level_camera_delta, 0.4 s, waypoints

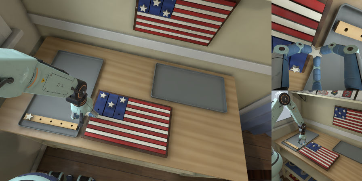R -163 748 254, 2 100 -2, -93 3 38, 20, tips 0 -20 132, 15 8 131, -14 8 132. Base. Camera 1647, 9 88 46, 99 -10 0

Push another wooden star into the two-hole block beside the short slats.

R603502511500510498496t500504498i500498500m500497500 B500500500
